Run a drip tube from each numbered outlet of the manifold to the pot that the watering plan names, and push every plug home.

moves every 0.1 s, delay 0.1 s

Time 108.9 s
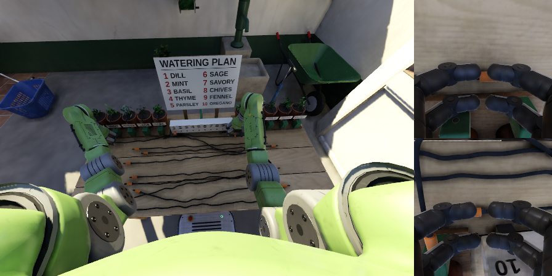C558 R535669363486599502401487492008t518487630i518512630m482510631r482490631e545623287 L353675353490599505401491493005t519511630i518490630m482490630r482510630e408615290

R500504503500499500500t500505497i500491496m500490495r500509495 L500502501501500499500t500495498i500507497m500507496r500493496
R500505503500499500500t500502500i500499500m500499500r500501500 L500502501t500501502i500497503m500497502r500503502
R500505503t500506497i500492496m500493496r500508496 L500501501
R500505502501499500500t500500502i500503503m500503502r500497502 L500501501
R501504502i500503502 L500502501
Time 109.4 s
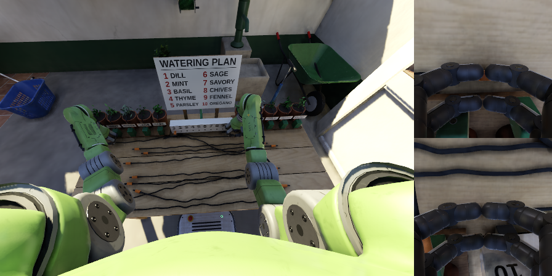C558 R535671365486599502401487490000t518492629i518506628m482507629r482494629e544624288 L352676354491599505401492493001t519509630i518492630m482491630r482509630e407614290

R500504501500499500500 L500502501500500500500i500499500
R500505501500499500500 L501501501
R500505502 L501501501
R501505502500499500500 L500502500
R501505501 L500502500500500499500
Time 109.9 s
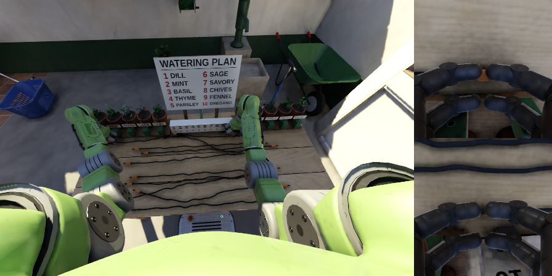C558 R534674367487599502402487488003t518491631i518510631m482509631r482491631e544624289 L352678355491600505401492493003t519510631i518491631m482491630r482509631e406613292

R501505500 L501503500
R501505500 L501502500
R501505500501499500500 L501502500
R501506500 L501502500
R501506501 L501503499
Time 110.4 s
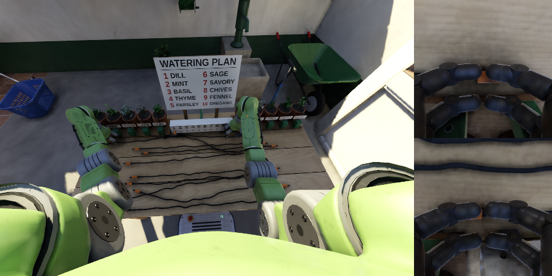C558 R534677367487599502402487487003t518491631i518510631m482509631r482491631e544625289 L352680355493600505400493493003t519510631i518491631m482491630r482509631e406613292

R501505501 L501502499
R501505500 L501502499
R501506500 L501502499
R501507499 L501502499
R502498499r500499500 L502497500
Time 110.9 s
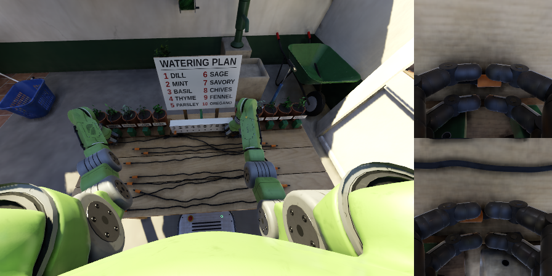C558 R534680368488599503402488487003t518491631i518510631m482509631r482492631e544626290 L352681356493600505400493493003t519510631i518491631m482491630r482509631e406613293

hold
hold
hold
hold
hold
R501499500500500499500r500499500 L501499499
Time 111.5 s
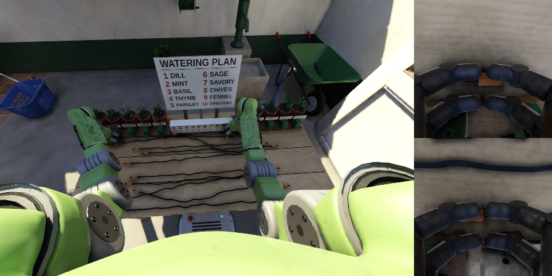C558 R535679368487599503402488487003t518491631i518510631m482509631r482491631e544625290 L352681356493600505400493493003t519510631i518491631m482491630r482509631e406613293

R501499500500500497500 L501500499
R500499500500500495500r500498500 L502501499
R500500499501500493500r500499500 L502502498
R500500499501500491500r500501500 L501502498500500499500
R499501499501501491500r500501500 L501503498
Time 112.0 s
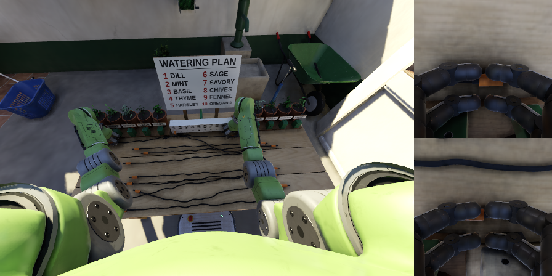C558 R535679368496600503401496486003t518491631i518510631m482509631r482490631e542625290 L352682355493600505400493493003t519510631i518491631m482491630r482509631e405613292

R499502499501501492500 L501502499
R500504499501500494500 L502501499
R501505499501499495500 L501500499
R501506499501500496500
R500506499500500496500 L501500499
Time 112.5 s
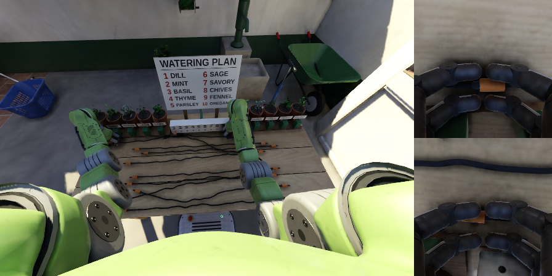C558 R535681368507600504401508487003t518491631i518510631m482509631r482490630e540626289 L352683355493600505400494493003t519510631i518491631m482491630r482509631e406613292

R500505499500500496500 L501500499
R500505499501500497500
R500504498501500498500 L502500499
hold
hold
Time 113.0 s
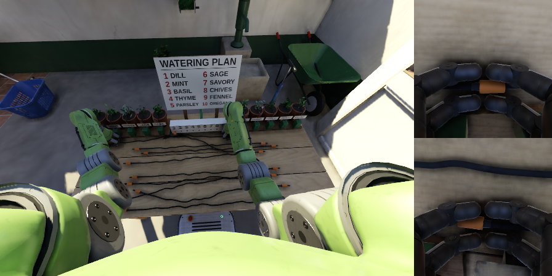C558 R534684368513599505402514487003t518491631i518510631m482509631r482490630e539626289 L352684355493600505400494493003t519510631i518491631m482491630r482509631e406613292

hold
hold
hold
R502499500 L500498498
hold
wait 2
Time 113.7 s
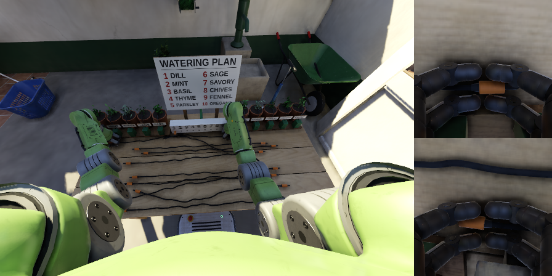C558 R535684368513599505402514487003t518491631i518510631m482509631r482490630e539626289 L352684355493600505400494493003t519510631i518491631m482491630r482509631e406613292

R501500495 L501499495500501500500
R501500492499500501500 L501499492500502500500
R502500488499499502500 L501498489500502500500
R503499486499499502500 L501498487499502499500
R503501483498499502500 L501499486499502499500
R502500484 L501498487499502500500
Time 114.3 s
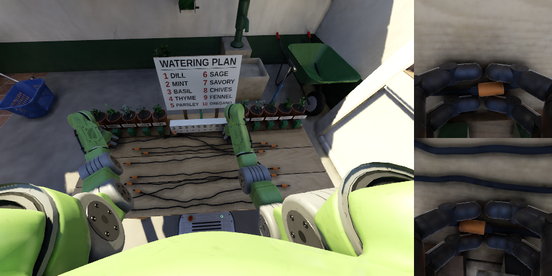C558 R535684363511599504402512486003t518491631i518510631m482509631r482490630e540628284 L352684351494600504400495496003t519510631i518491631m482491630r482509631e406616289

R502501483498499502500 L501499487499503500500
R503500484 L501499487499503499500
R503500487499499501500 L501500489499502499500
R502499491499499501500 L501499492499501500500
hold
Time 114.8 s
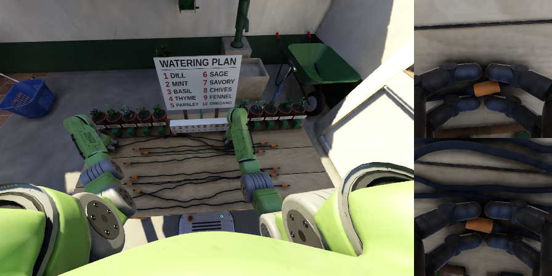C558 R536684356509600502402509484003t518491631i518510631m482509631r482490630e541629279 L352684345496600503400495500003t519510631i518491631m482490631r482509631e407618286

hold
hold
R501491498500501500500t500494500i500505500m500505500r500495500 L501490499500499500500t500505500i500494500m500494500r500506500
R501483498500503500500t500491500i500508500m500509500r500492500 L501482497500497500500t500508500i500491500m500490500r500509500
R500484498501508501500r500492500 L501483497500492500500m500491500
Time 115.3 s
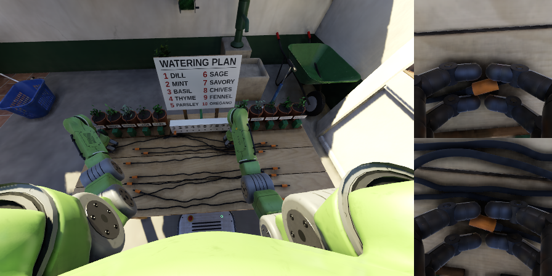C558 R536683355508600501402508484005t518490631i518510631m482510631r482490631e541629278 L352683344495600503400495500005t519511631i518490631m482489631r482510631e408618285

R500491498500513501500m500505500 L502492497500487499500m500496500
R500496498500517502500 L502496498499484498500
R499497499500518502500 L502497498499482498500
R499497498501518502500 L502496498500482499500
R499497498501519501500 L503497497500482499500
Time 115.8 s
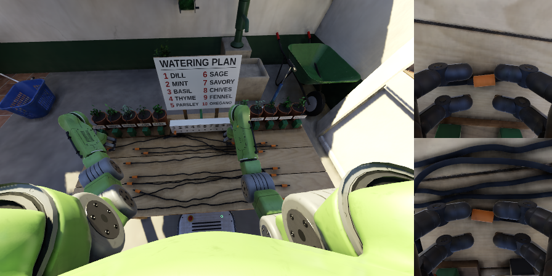C558 R535678355506600500400506507020t518482631i518518631m482518631r482482631e541628279 L353678344497600501402497478020t519518631i518482631m482482631r482518631e407617286

R498497497500519501500 L503497497500482499500
R497498497500518502500 L503497498500482499500
R497498498501518502500 L503498499500482499500
R498499498501518502500 L503499499500482499500
R498499498500518502500 L503499499500482499500
